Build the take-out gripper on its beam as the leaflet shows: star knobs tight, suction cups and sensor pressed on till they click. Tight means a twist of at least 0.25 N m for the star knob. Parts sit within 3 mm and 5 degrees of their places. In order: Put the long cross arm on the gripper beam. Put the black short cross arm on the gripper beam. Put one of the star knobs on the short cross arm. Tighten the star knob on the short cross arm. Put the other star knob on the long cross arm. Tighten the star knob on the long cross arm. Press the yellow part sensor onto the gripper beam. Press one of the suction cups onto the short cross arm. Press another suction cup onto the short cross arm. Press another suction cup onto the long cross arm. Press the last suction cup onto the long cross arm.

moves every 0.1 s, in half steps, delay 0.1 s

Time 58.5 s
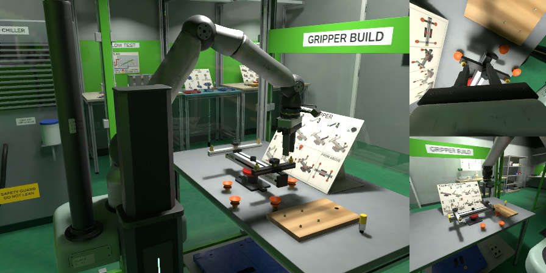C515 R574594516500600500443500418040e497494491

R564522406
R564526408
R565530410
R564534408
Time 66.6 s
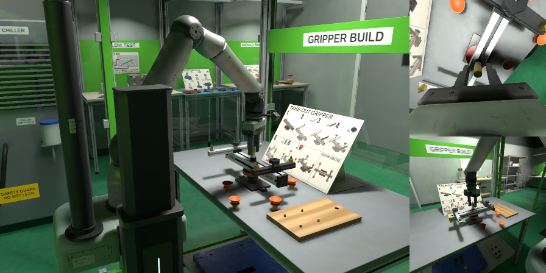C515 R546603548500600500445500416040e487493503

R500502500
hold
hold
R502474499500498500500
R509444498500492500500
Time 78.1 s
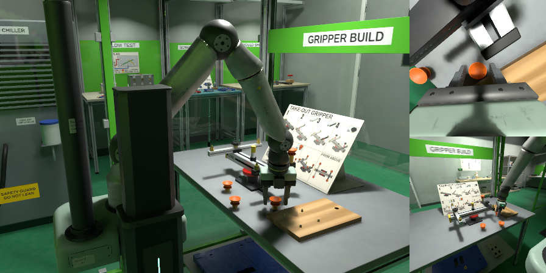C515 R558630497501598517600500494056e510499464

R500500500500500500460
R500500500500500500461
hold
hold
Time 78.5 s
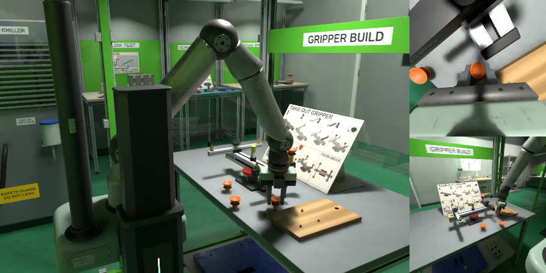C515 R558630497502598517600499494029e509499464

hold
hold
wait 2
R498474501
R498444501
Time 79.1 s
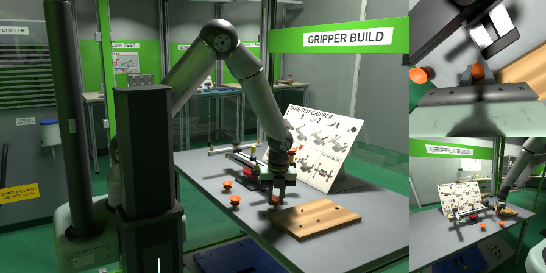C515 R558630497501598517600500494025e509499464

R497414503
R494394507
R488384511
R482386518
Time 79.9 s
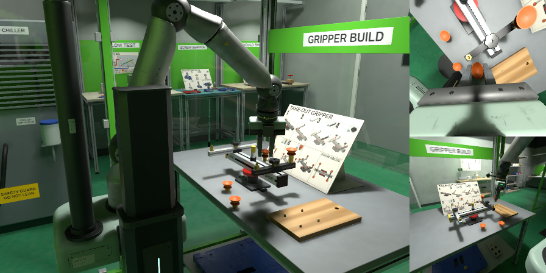C515 R549590507502598517600499494025e480482468

R476508524
hold
R500500500
Re504502493
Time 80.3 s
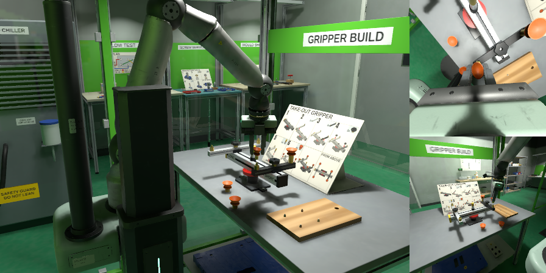C515 R544591511501598517600500494025e476481469

hold
hold
R500508500
R502518499501500498500
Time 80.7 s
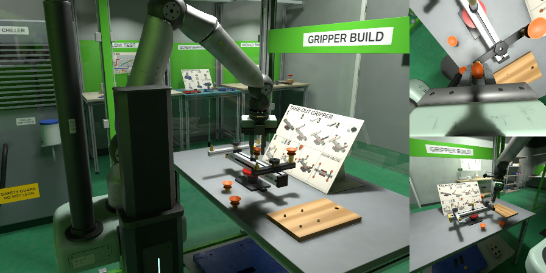C515 R544591511501598517600500494025e477481468

R502522499
R500522500501500498500
R499522502
R500522500
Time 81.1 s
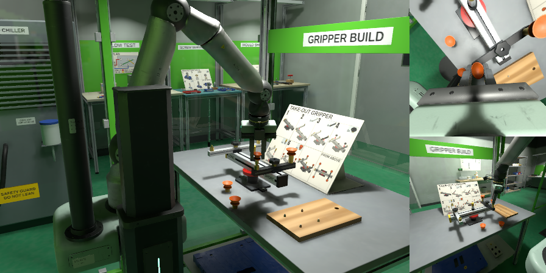C515 R544595511503598518600498494026e479482468

R500528500
R499530502
R499526502
hold
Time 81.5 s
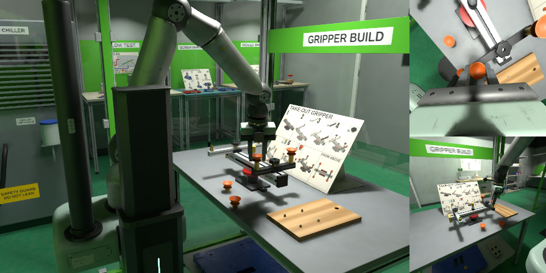C515 R544597511504598518600497494034e480482469

hold
hold
R502518501
R500510500
R501502498
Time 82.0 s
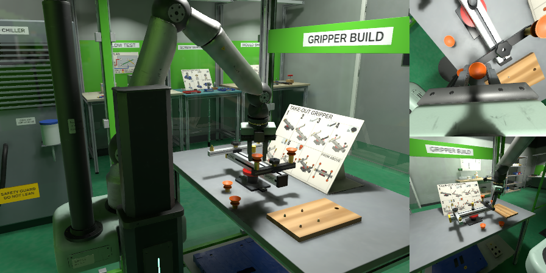C515 R544597511503598518600498494037e480482469

R501494498
hold
R501492498
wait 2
R501496498499500502518
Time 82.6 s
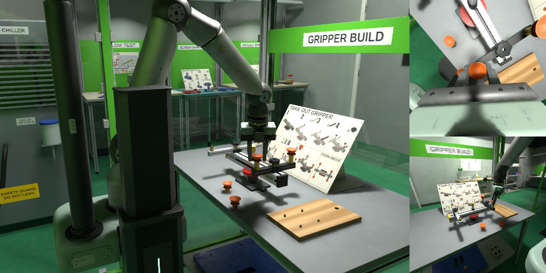C515 R544597511503598518600498494038e479482469

R501500498
R500504500
hold
hold
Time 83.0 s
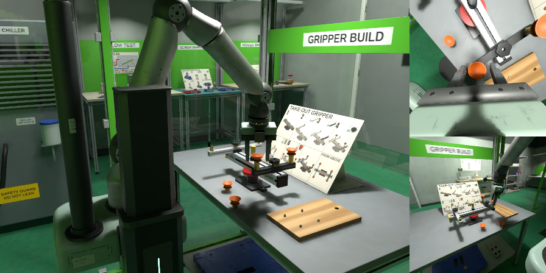C515 R544597511502598518600499494056e480482469

hold
R498474499500498500500
R491446493500492500500
R471428479500468500500
R452430463499442502500
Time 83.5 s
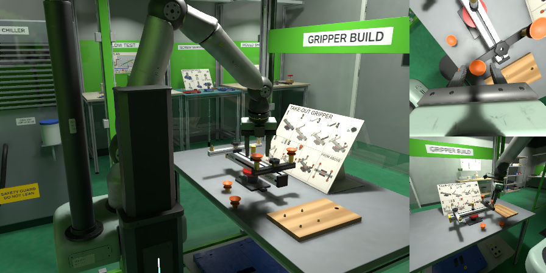C515 R544591511502598518600498497056e475481468

R437472453499422502500
R431528449499416502500
R449576459498436501500
R470606475498460501500
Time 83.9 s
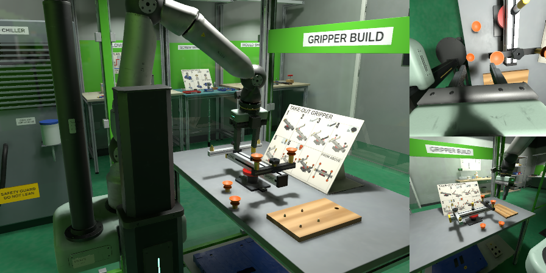C515 R531585501492598516587499549056e463478468

R485618487499478502500e587522479
R492614491500490500500e595530479
R495592495e582528490
R498568501e561524497
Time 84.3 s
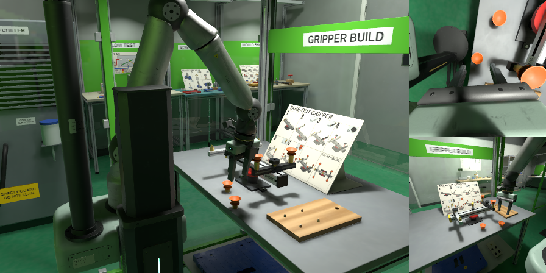C515 R526612497488598513575500566056e485484464

R498536499
R500510500
hold
hold
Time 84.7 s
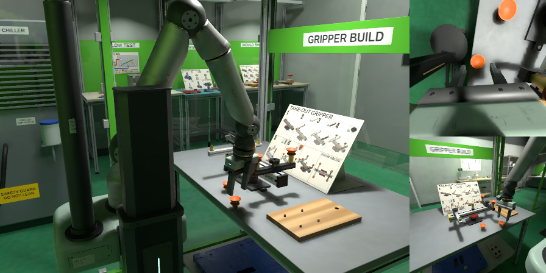C515 R526619497489598513575500566056e489486464

hold
R500500500500498500500
R498510501
R495526503
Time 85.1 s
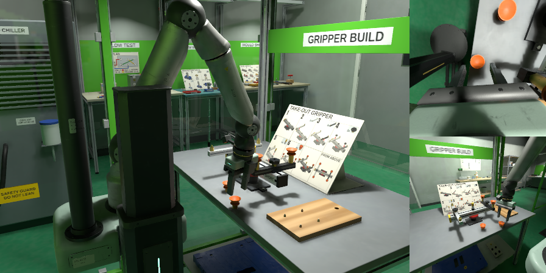C515 R526619497489598513575500567056e489486464

R495536505
R494538507
R494534507
R495528503
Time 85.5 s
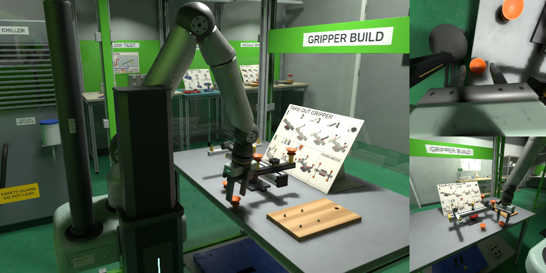C515 R525626498488598513574500567056e495489465

R498518501
hold
hold
R500500500500500500460
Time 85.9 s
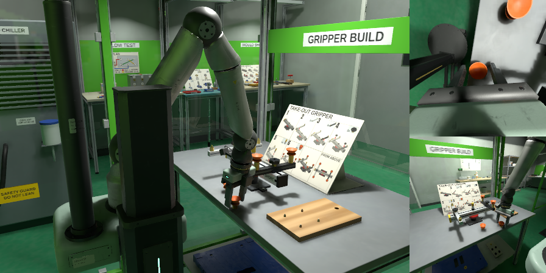C515 R524630499488598513574500567056e499492466

R500500500500500500460
R500500500500500500461
hold
hold
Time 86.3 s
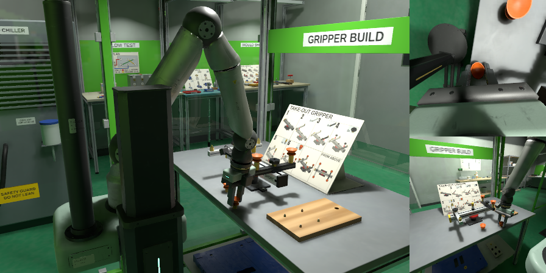C515 R524630499489598513574500567027e499492466

hold
hold
R500476500
R496452505
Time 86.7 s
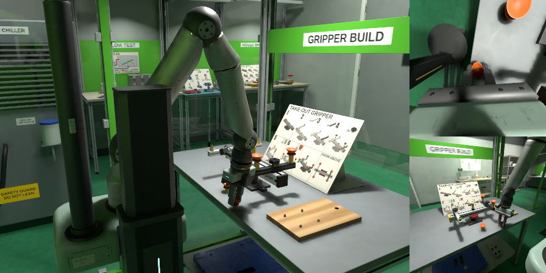C515 R524630499488598513574500567024e499492466

R472442525
R448444550
R437448569
R440450579
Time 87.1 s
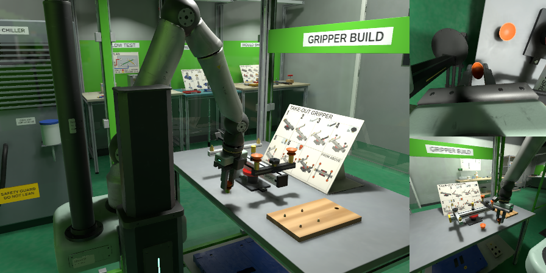C515 R516617506489599513574500567024e485484468

R454452587
R469450595
R482448599
R490448599
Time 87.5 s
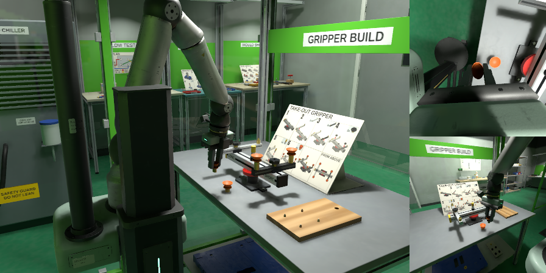C515 R507606526489599513574500567024e473480474

R494448600
R496450601
R498454601
R499462598e533516530
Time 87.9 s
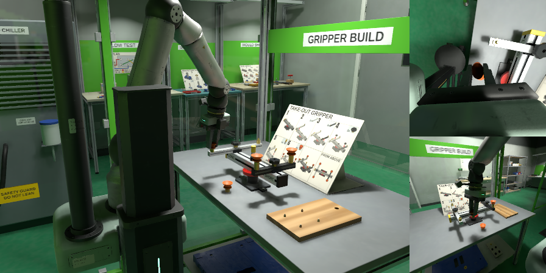C515 R506594549489599513574500567024e474481480

R498482579
R500500552
R499504527
hold
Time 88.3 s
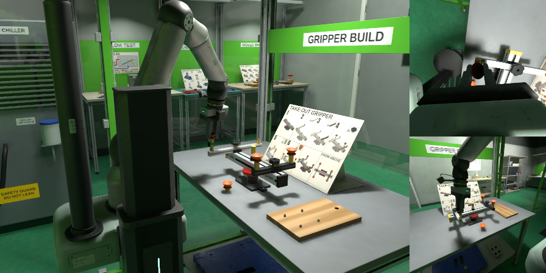C515 R506591564488599513574500567025e480485486

hold
hold
R502508501
R504516501499500502500
